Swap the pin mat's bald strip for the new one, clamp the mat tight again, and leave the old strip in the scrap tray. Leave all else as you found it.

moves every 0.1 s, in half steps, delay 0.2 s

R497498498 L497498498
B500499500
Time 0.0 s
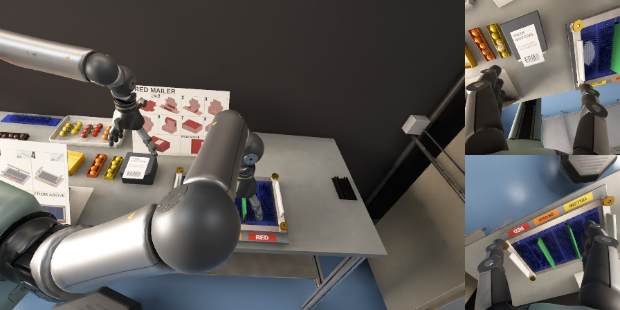C543 R516655360499600500406499535126t500425645i523574647m500574647r477574647e494565289 L432647410500600500593500464126t500576645i523426647m500426647r477426647e356565396

B500495501
B500490503
B500484505
R501500498 L501500498 B500479506
B499474508
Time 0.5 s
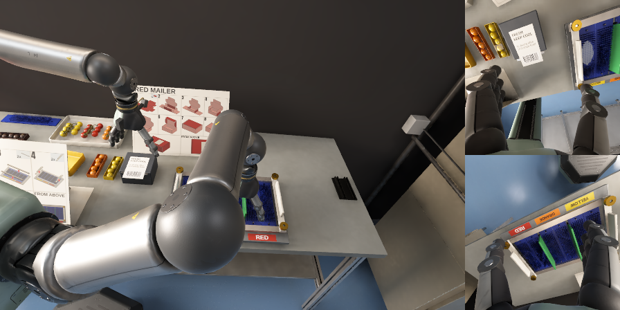C543 R518655360500600500406500535126t500425645i523574647m500574647r477574647e496565289 L433646410500600500594500465126t500576645i523426647m500426647r477426647e358565395

B499470509
B500465510
B500461511
B499458512
B499454513
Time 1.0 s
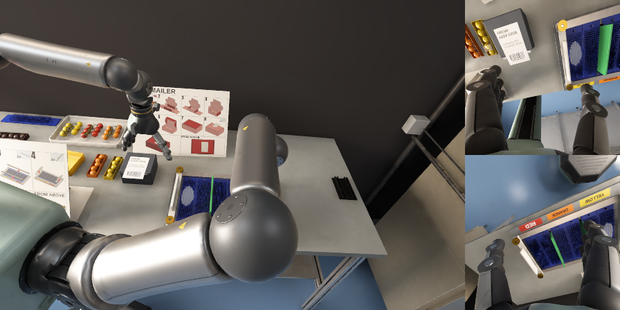C543 R532655359499600500405500532126t500425645i523574647m500574647r477574647e510565287 L445647406500600500595500468126t500576645i523426647m500426647r477426647e369565390

B500450515
B500448516
B500444516
B500441517
B500440518
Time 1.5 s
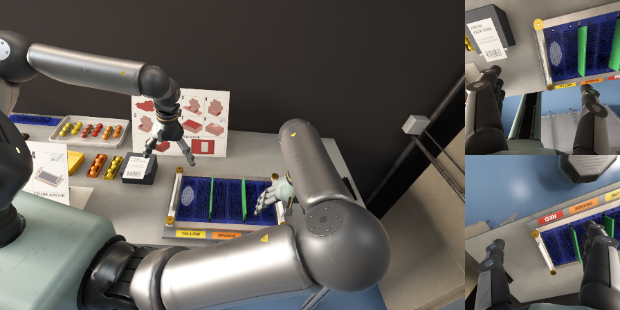C543 R554655359499600500404499526126t500425645i523574647m500574647r477574647e536565286 L465647400500600500596500473126t500576645i523426647m500426647r477426647e389565380

B499437518
B499437518
B500436519
B500436519
B500437518
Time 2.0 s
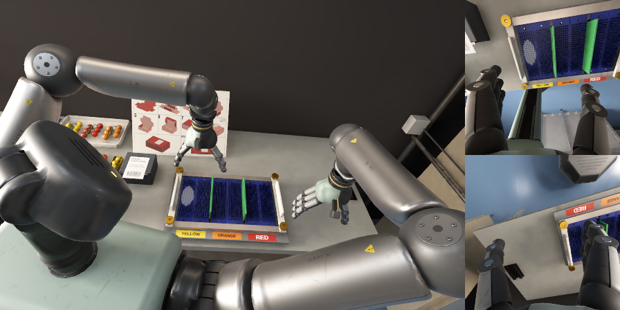C543 R582655360499600500402499520126t500425645i523574647m500574647r477574647e568565286 L491647395500600500598500480126t500576645i523426647m500426647r477426647e416565370

B500435519
B499437519
B499437519
B500439518
B500442517
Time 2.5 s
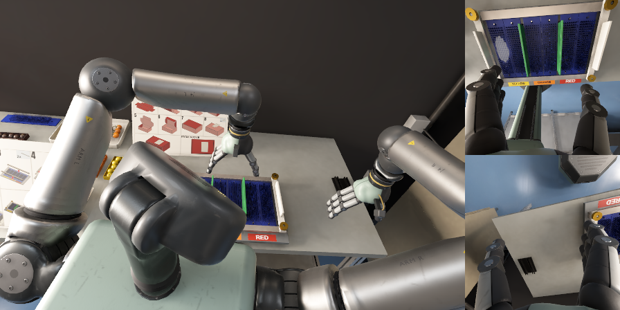C543 R611655364499600500401499512126t500425645i523574647m500574647r477574647e602565288 L517647392500600500599500487126t500576645i523426647m500426647r477426647e444565362

B500445516
B500447515
B500451514
B499453514
B499458512
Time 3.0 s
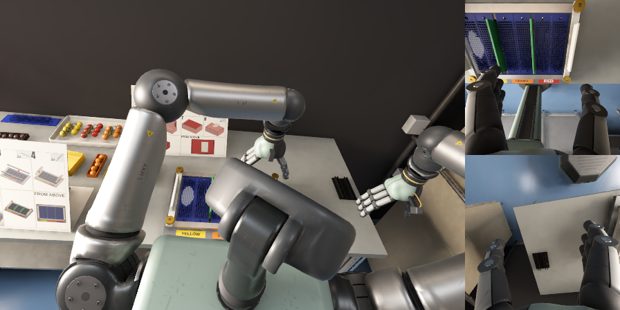C543 R636655368499600500400499506126t500425645i523574647m500574647r477574647e633565293 L541647391500600500600500493126t500576645i523426647m500426647r477426647e470565356

B499460511
B500465510
B500470509
B500475508
B499480506
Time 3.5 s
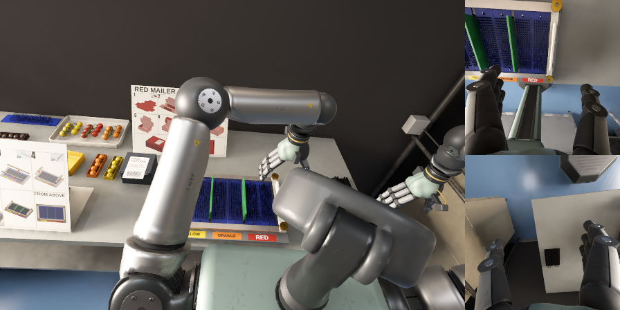C543 R654655372499600500400499502126t500425645i523574647m500574647r477574647e655565297 L558647390500600500600500498126t500576645i523426647m500426647r477426647e489565352

B499485504
B500490503
B500495502
hold
hold
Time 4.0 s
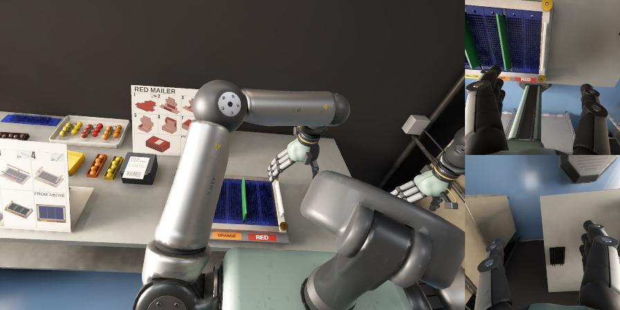C543 R661655374499600500400499500126t500425645i523574647m500574647r477574647e664565299 L564647390500600500600500500126t500576645i523426647m500426647r477426647e498565351

hold
hold
hold
hold
hold
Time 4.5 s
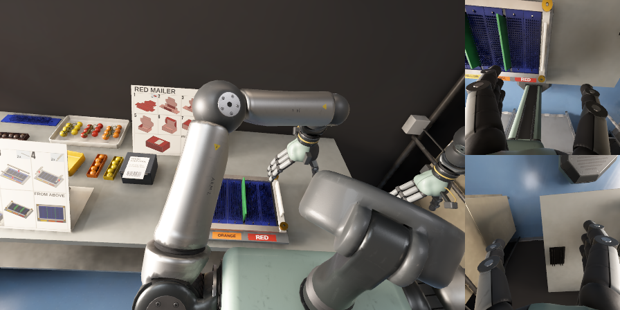C543 R660655374499600500400499500126t500425645i523574647m500574647r477574647e665565299 L564647390500600500600500500126t500576645i523426647m500426647r477426647e498565351

hold
Rt500502500i500498500m500498500r500498500 L483504494500502500500t500498500i500502500m500502500r500502500
Rt500505500i500495500m500495500r500495500 L463508489500506500500t500494500i500506500m500506500r500506500
Rt500508500i500492500m500492500r500492500 L440514485502510499500t500491500i500509500m500509500r500509500
Rt500510500i500490500m500490500r500490500 L421522482503512501500t500490500i500510500m500510500r500510500
